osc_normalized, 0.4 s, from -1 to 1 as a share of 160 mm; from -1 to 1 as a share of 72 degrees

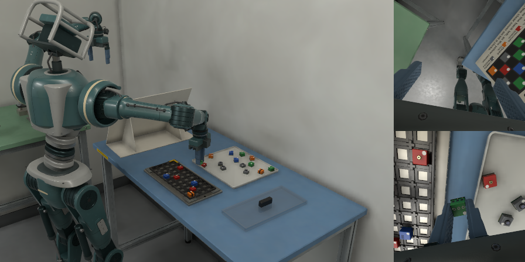R 391 -433 63, 1 0 -100, 100 2 1, 20. L 479 250 408, 0 0 -100, 0 -100 0, 110. Base. Camera -972 -1333 910, 76 51 -40, 56 -83 0

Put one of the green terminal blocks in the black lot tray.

[-0.668, 0.101, -0.015, 0.002, -0.007, 0.578, 0.71, 0.000, 0.000, 0.000, 0.000, 0.000, 0.000, -1.00, 0.000, 0.000, 0.000]
